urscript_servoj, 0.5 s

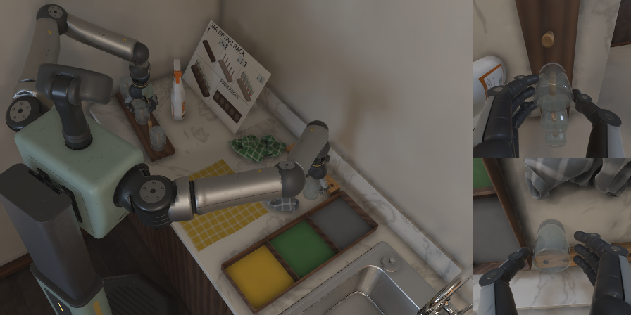R joints 98 47 -116 65 -65 6 41, 662 -460 980, 18 -6 -98, 35 94 1, 73, tips 0 -46 145, 23 43 146, 0 44 146, -23 43 146. L joints 116 37 -129 107 -68 5 123, 536 269 1016, 9 15 -98, -84 54 1, 56, tips 0 39 145, 23 -29 147, 0 -35 146, -23 -25 147. Torso joints 815. Base. Camera -400 -730 2320, 56 32 -76, 57 -82 8
servoj([1.7132, 0.8250, -2.0172, 1.1358, -1.1406, 0.1082, 0.7096]) # right
rq_move(108) # right
set_thumb([0.000, -0.046, 0.145]) # right
set_index([0.023, 0.043, 0.146]) # right
set_middle([0.000, 0.044, 0.146]) # right
set_ring([-0.023, 0.043, 0.146]) # right
servoj([2.0252, 0.6426, -2.2486, 1.8680, -1.1950, 0.0861, 2.1409]) # left
rq_move(141) # left
set_thumb([0.000, 0.039, 0.145]) # left
set_index([0.023, -0.029, 0.147]) # left
set_middle([0.000, -0.035, 0.146]) # left
set_ring([-0.023, -0.025, 0.147]) # left
set_torso([0.815])
set_base([0.000, 0.000, 0.0000])

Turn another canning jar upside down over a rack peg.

servoj([1.7122, 0.8227, -2.0176, 1.1316, -1.1406, 0.1101, 0.7080]) # right
rq_move(138) # right
set_thumb([0.000, -0.040, 0.145]) # right
set_index([0.023, 0.034, 0.146]) # right
set_middle([0.000, 0.035, 0.146]) # right
set_ring([-0.023, 0.034, 0.146]) # right
rq_move(102) # left
set_thumb([0.000, 0.049, 0.145]) # left
set_index([0.023, -0.044, 0.147]) # left
set_middle([0.000, -0.047, 0.146]) # left
set_ring([-0.023, -0.043, 0.146]) # left
set_base([0.000, 0.000, 0.0002])
